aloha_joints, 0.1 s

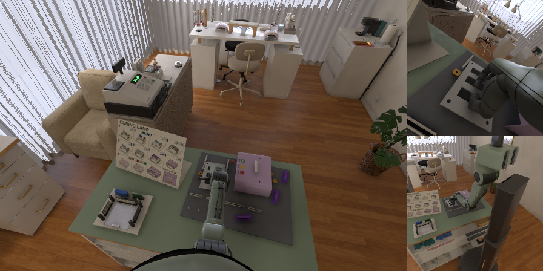R joints 18 19 60 5 -40 1, 686 -159 26, 7 8 -99, 94 -34 4, 5, tips 22 38 128, 24 71 131, 8 54 76, -13 51 68. Torso joints 838. Base. Camera 110 -13 990, 69 -11 -72, -16 -99 0
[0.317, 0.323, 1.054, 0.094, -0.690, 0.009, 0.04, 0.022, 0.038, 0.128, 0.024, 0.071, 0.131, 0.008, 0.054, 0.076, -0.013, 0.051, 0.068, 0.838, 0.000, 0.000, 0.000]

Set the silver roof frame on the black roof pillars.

[0.317, 0.321, 1.063, 0.095, -0.698, 0.009, 0.00, 0.022, 0.045, 0.126, 0.025, 0.065, 0.128, 0.008, 0.054, 0.077, -0.013, 0.052, 0.067, 0.838, 0.000, 0.000, 0.000]
